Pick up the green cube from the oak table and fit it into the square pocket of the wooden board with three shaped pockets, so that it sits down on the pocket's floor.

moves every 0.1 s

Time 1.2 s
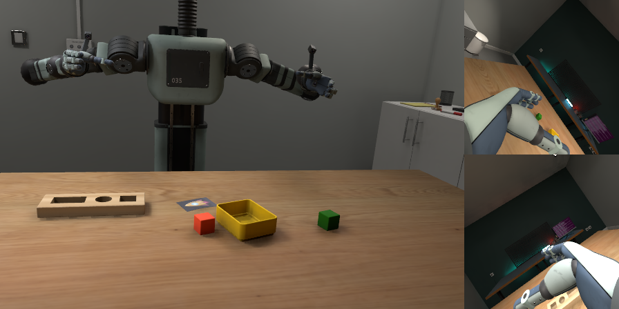C515 R419510493590500457458486411081t513490603i518589604m503589605r489590602e338527585 L558517521445491417421472555081t513510603i518411604m503411605r489410602e579533640

R500499501 L500499501
hold
Li501500500r500509501
Lm501500500r500536496
Li502500500m502500500r502554473
Lr502545457
Lr502522461
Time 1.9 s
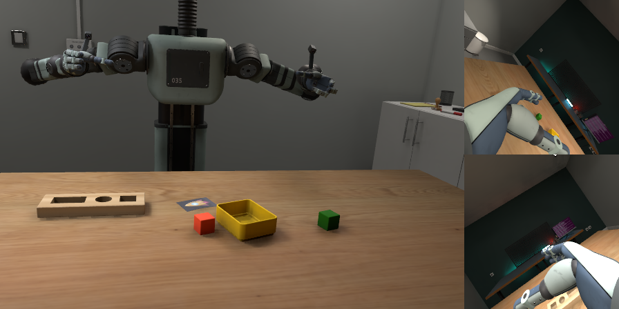C515 R419510493590500457458486411081t513490603i518589604m503589605r489590602e338527585 L558517521445491417421472555081t513510603i519411604m505411605r491463579e579533640

hold
hold
Lr500500496
Lr500499497
Ri501500500r500491501
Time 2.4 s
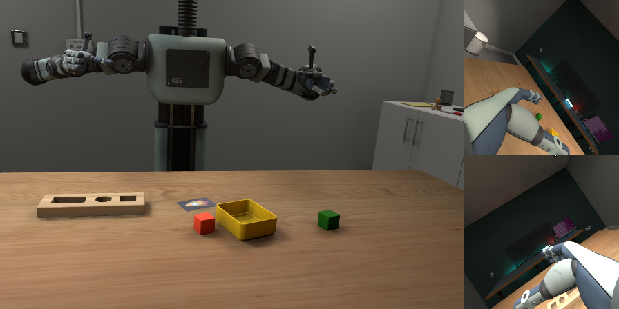C515 R419510493590500457457486411081t513490603i518589604m503589605r489590602e338527585 L558517521445491417421472555081t513511603i520411604m505411605r491467557e579533640

Rm501500500r500464495
Ri502500500m502500500r502446473
Rr502456456
Rr502479460
hold
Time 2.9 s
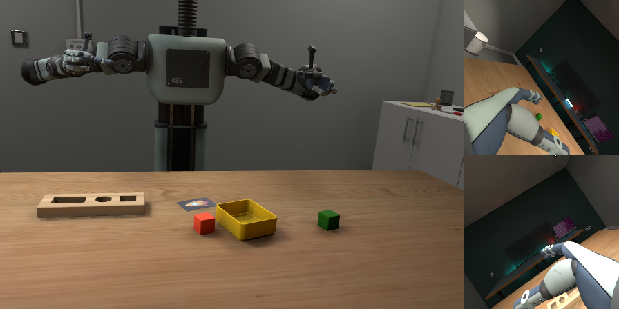C515 R419510493590500457457486411081t513490603i520589604m505589605r491534564e338527585 L558517521445491417421472555081t513511603i520411604m505411605r491466556e579533640

hold
Rr500500497
R499502501 L499502501
R499507501e500508500 L499507501e500508500
R500514501e500515500 L500514501e500515500
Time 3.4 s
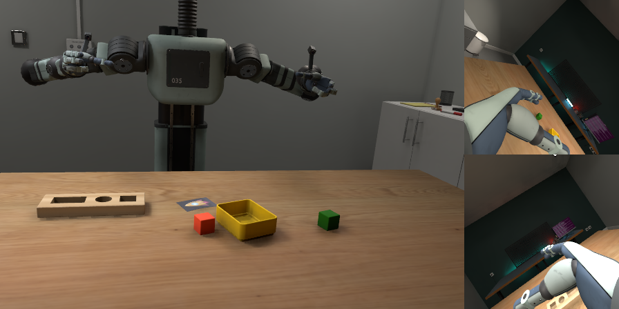C515 R419511493590500457457486411081t513489603i520589604m505589605r491534556e338528585 L558519521445491417421472555081t513511603i520411604m505411605r491466556e579534640

R500521501e500520500 L500521501e500521500
R500526501e500522501 L500525501e499523501
R500526501e500523501 L500526501e499524501
R500521501e500522500 L500522501e499522501
R500519501e500520500 L499519501e500520500
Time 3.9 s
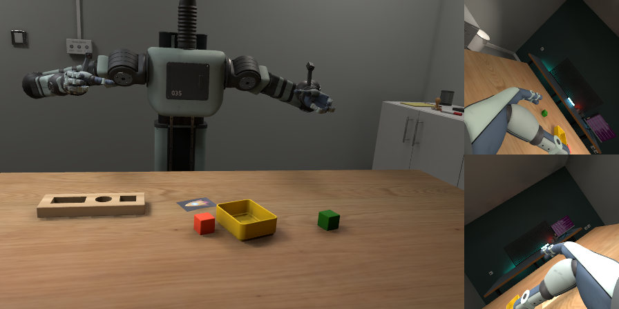C515 R419523493590500457457486411081t513489603i520589604m505589605r491534556e338540585 L558530521445491417421472555081t513511603i520411604m505411605r491466556e578546641

R499519501e500519500 L499518501e500519500
R499518501e500519500 L500518501e501519500
R500519501e500520500 L500520501e500520500
R500518501e500519499 L500518501e501519500
R500520501e500520500 L500519501e500520500
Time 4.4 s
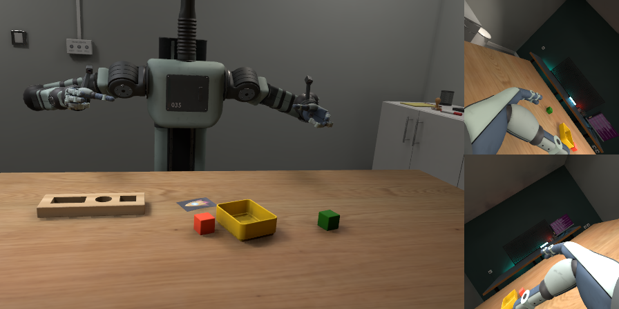C515 R419534493590500457457486411081t513489603i520589604m505589605r491534556e338550585 L558541521445491417421472555081t513511603i520411604m505411605r491466556e578556641

R500519501e500520500 L499519501e500520500
R500518502e500519500 L499518501e500519500
R500515501e499518500 L500515501e501517499
R499510501e499515499 L500510501e502514498
Le502507499
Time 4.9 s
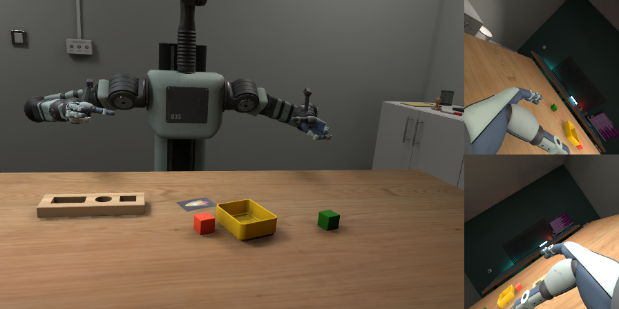C515 R419542493590500457457486411081t513489603i520589604m505589605r491534556e338560585 L558550521445491417421472555081t513511603i520411604m505411605r491466556e579565640

hold
hold
R500500501
hold
L500500498500500499500t500497501i500505501m500503500
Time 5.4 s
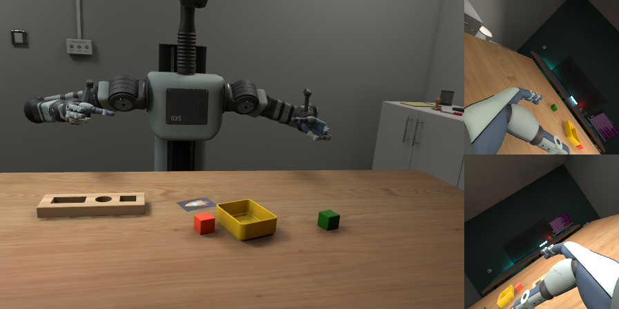C515 R419543493590500457457486411081t513489603i520589604m505589605r491534556e338560585 L558550520445491417421472555081t513511603i520411604m505411605r491466556e579566640

L500498492501500497500t500494501i500509501m500506500
L501497482502501494500t500491501i500511501m500509500
L501495469504502489500t500490500i500510500m500511500
L501494461506503485500t500493500i500504500m500510500
L501493459507503483500t500496500i500503500m500505500
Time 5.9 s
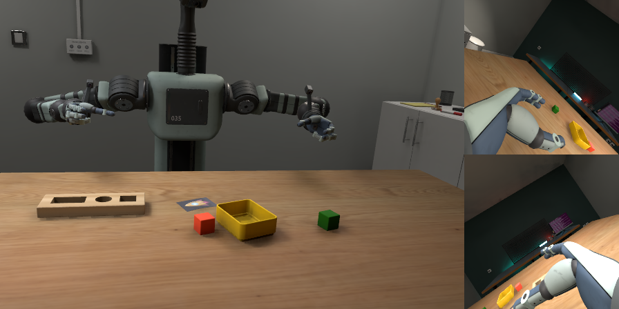C515 R419543493590500457457486411081t513489603i520589604m505589605r491534556e338560585 L559549506442507419419482556062t513499604i520424605m505424605r491466556e586550628

L501493460507503482500t500496500m500501500
L500494462508503482500t500483500i500508500m500506500r500500498
L500495464508503482500t500498500i500501500m500502500r501500500
L500495466507503482500t500501500m500501500
L499495467507503482500r500500501
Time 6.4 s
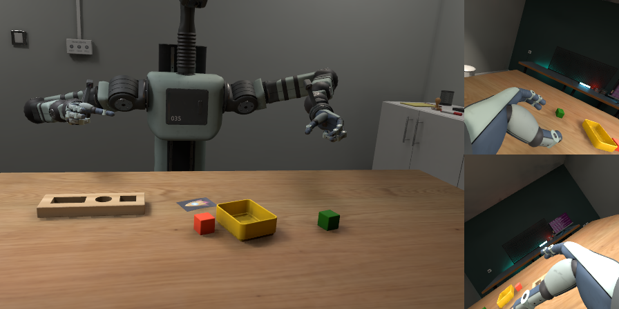C515 R419543493590500457457486411081t513489603i520589604m505589605r491534556e338560585 L559547487445536425420501559054t513493605i520427606m505427605r492466556e585523607

L499495466507503482500
L499497466508503482500
L500498466508503482500
L500498467507503482500
L500500466507503482500
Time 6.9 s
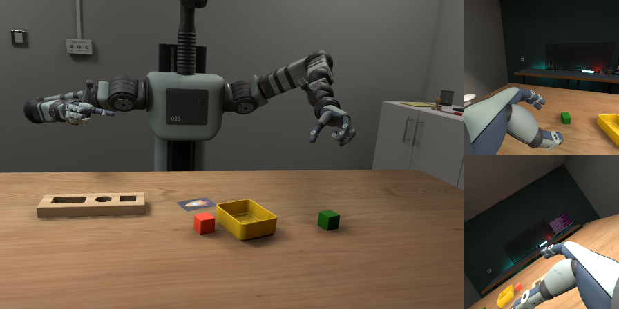C515 R419543493590500457457486411081t513489603i520589604m505589605r491534556e338560585 L559547469457562435427518566056t513495605i520426606m505427605r492466556e574508587

L499502466507503482500
L499504464507503482500
L499508463507503482500
L498513463508503482500
L497518465507503483500
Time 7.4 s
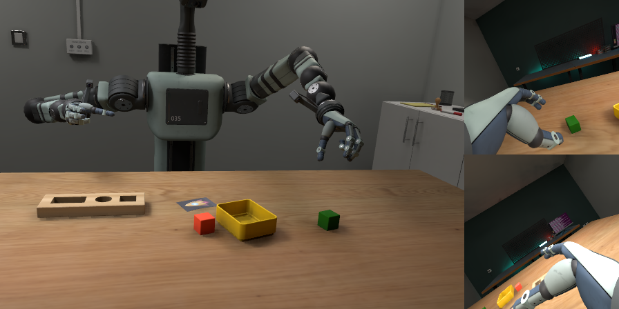C515 R419543493590500457457486411081t513489603i520589604m505589605r491534556e338560585 L559552450477582447439530573056t513495605i520426606m505427605r492466556e557506565

L497523471505503485500
L498525478504502489500
L499519489502501494500
L500511496
L501504500
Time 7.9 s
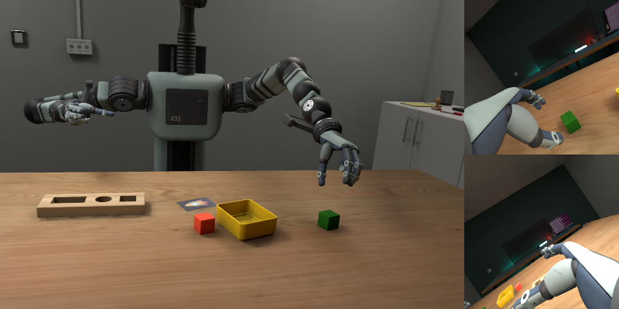C515 R419543492590500457457486411081t513489603i520589604m505589605r491534556e338560585 L559561441487587452446534577056t513495605i520426606m505427605r492466556e547514554

hold
L500500501
hold
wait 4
L501499503
hold
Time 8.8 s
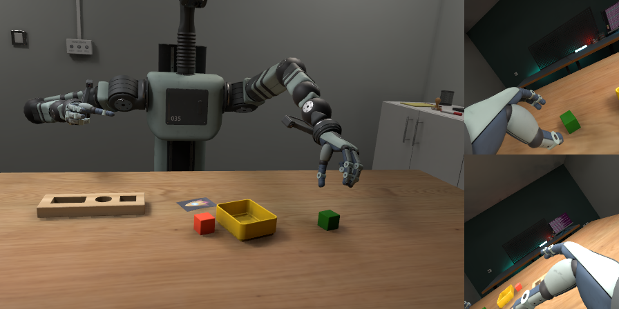C515 R419543493590500457457486411081t513489603i520589604m505589605r491534556e338560585 L559562441487587452445534576056t513495605i520426606m505427605r492466556e547514553

hold
hold
L499502497t500497500i500502500m500503500
L498506492t500496500i500501500m500502500
L495514485499500500500t501481498i500509500m500509499r500500498
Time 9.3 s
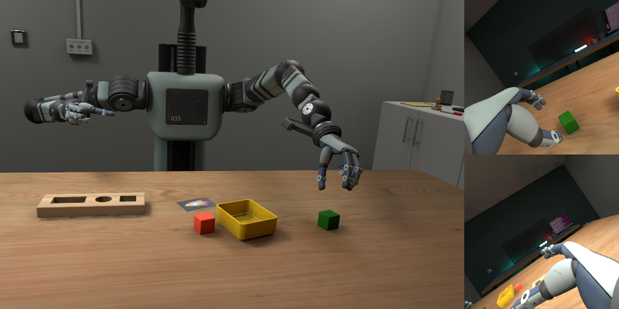C515 R419543493590500457457486411081t513489603i520589604m505589605r491534556e338560585 L558564439487586452445534576051t513492605i520428606m505429605r492466556e545516552

L494519482498500500500t500499500i500502500m500501500r500501500
L495523484t500490499i500506499m500506499r500500499
L497523488498500500500t499508501i500498500m500497501r500500501
L498517494t500506500m500498500
L499511498
